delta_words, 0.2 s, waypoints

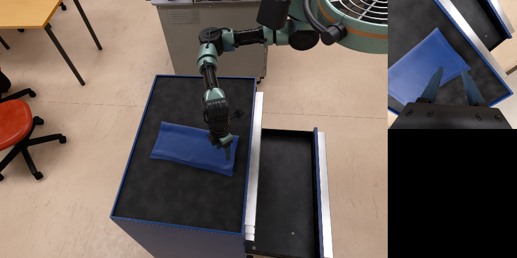R -36 938 543, 0 100 1, 51 1 -86, 46. Camera 1971, -12 82 57, 99 15 0

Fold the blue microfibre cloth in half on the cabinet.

R down 2 away 2 ccw 2
